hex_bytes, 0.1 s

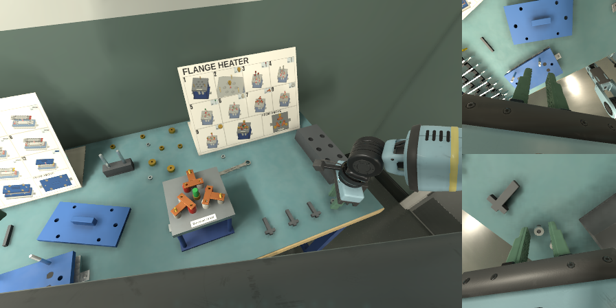R 311 592 312, 1 100 1, 17 -1 99, 32. L -431 362 168, 0 100 0, 91 0 -42, 25. Base. Head -7 50. Camera 613, 0 77 64, 100 0 0

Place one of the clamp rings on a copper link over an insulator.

800800800800800800FFF800800800800800800C62800800800800800
